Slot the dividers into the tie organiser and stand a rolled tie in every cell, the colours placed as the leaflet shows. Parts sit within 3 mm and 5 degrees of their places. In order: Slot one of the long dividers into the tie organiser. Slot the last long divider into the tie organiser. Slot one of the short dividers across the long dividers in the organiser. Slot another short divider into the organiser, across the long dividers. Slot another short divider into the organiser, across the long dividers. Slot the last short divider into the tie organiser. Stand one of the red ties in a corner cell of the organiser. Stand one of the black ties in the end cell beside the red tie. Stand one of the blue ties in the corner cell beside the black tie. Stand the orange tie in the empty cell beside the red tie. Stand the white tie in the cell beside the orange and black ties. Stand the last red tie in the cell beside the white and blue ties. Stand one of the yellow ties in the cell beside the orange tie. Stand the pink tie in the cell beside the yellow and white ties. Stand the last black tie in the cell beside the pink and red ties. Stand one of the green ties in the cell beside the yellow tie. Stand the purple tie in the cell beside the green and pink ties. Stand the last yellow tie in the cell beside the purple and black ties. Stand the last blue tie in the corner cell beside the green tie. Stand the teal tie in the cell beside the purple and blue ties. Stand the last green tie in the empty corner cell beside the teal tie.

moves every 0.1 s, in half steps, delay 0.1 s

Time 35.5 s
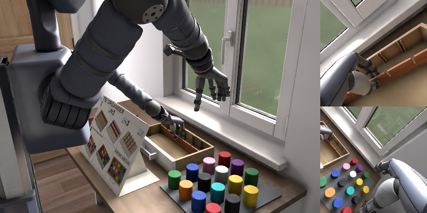C522 R533588471500600500564500577096t515488623i521606624m504606625r487607622l472604602e489505386 L517676578513599504418513444008t515465625i524442626m507442625r490460565l478460558e428590595

L495454503500502500500
L490448507500504500500
L482450519501512502500
L471458529501522502500
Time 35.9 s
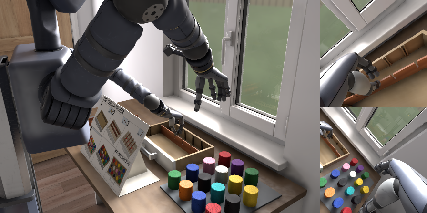C522 R533588471500600500564500577096t515488623i521606624m504606625r487607622l472604602e489505386 L516667579514599504417514446008t515465625i523442626m507442625r490460566l478461559e425585597

L464468536501530502500
L460476541501532504500
L458478545501532504500
L457480543501532502500
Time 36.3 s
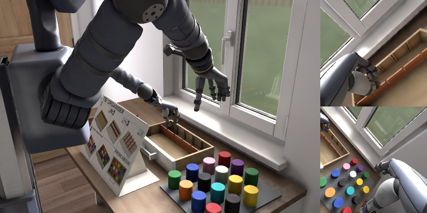C522 R533588471500600500564500577096t515488623i521606624m504606625r487607622l472604602e489505386 L508659586512599503408512464008t515465625i523442626m507442625r490460566l478461559e413577602

L454482543501532502500e451462506
L454484543501532504500
L459486540501528504500
L465492531501524502500
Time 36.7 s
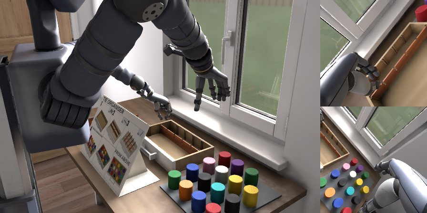C522 R533587471500600500564500577096t515488623i521606624m504606625r487607622l472604602e489504386 L498655596510599501401510487008t515465625i523442626m507442625r490460566l478461559e401569603

L468494524501520502500
L470496523502520503500e473498499
L468498524502522503500e464514497
L463500525499524503500
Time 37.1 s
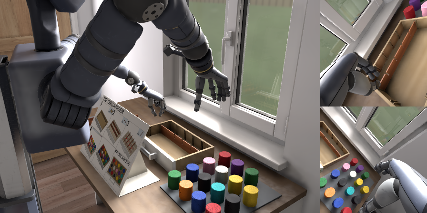C522 R533588471500600500564500577096t515488623i521606624m504606625r487607622l472604602e489505386 L491654602509600500400509504008t515465625i523442626m507442625r490460566l478461559e396565603

L460500527499526503500
L453502531501530502500
L452500532501532502500
L452498532502532503500
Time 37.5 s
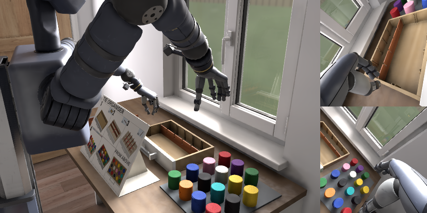C522 R533587471500600500564500577096t515488623i521606624m504606625r487607622l472604602e488505385 L482654608507600499403507523008t515465625i523442626m507442625r490460566l478461559e388568602

L450498533502532503500
L449500532501532502500
L449502532501532502500
L445504532501532504500
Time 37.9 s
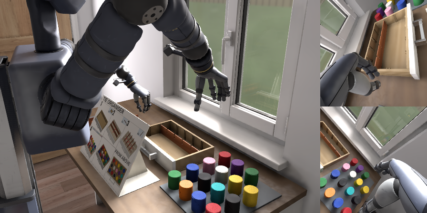C522 R533588471500600500564500577096t515488623i521606624m504606625r487607622l472604602e488505386 L471653615505600499411505546008t515465625i523442626m507442625r490460566l478461559e385569602

L442504529501532504500
L437506525502528503500
L431508520502524503500
L424510512501522504500
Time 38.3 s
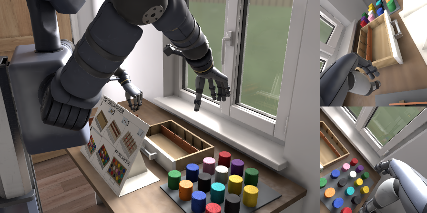C522 R533588471500600500564500577096t515488623i521606624m504606625r487607622l472604602e488505386 L458654622503600499424503565008t515465625i523442626m507442625r490460566l478461559e384569601

L421512507501522502500
L422518506501520502500
L430524504499518503500
L441530501499514503500
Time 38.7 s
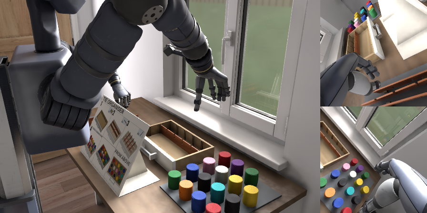C522 R532587471500600500564500577096t515488623i521606624m504606625r487607622l472604602e488505386 L440657624502600500436501577008t515465625i523442626m507442625r490460566l478461559e378569600

L455536497501508502500
L467542493
L479534495
hold
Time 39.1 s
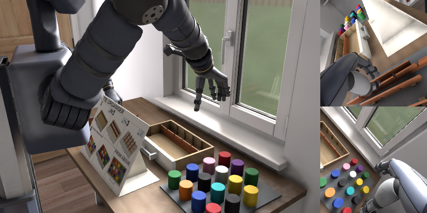C522 R533588471500600500564500577096t515488623i521606624m504606625r487607622l472604602e488505386 L430665624501600500442501581008t515465625i523442626m507442625r490460566l478461559e377570600

hold
hold
hold
L500500500
hold
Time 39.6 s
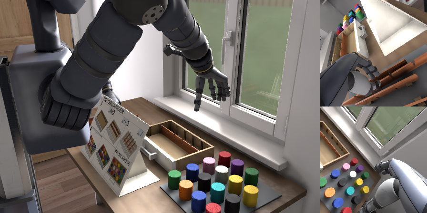C522 R533588471500600500564500577096t515488623i521606624m504606625r487607622l472604602e488505386 L429667623500600500442500581008t515465625i523442626m507442625r490460566l478461559e378570600

L500504500
L500506500
L500510500
L500514500
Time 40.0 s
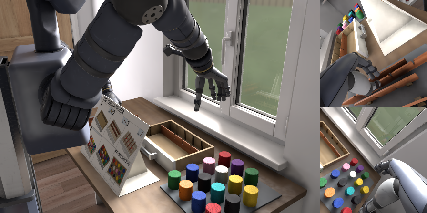C522 R533588471500600500564500577096t515488623i521606624m504606625r487607622l472604602e488505386 L429668624500600500442500581008t515465625i523442626m507442625r490460566l478461559e378570600

L500514500
L498514501
L500514500
L499514498
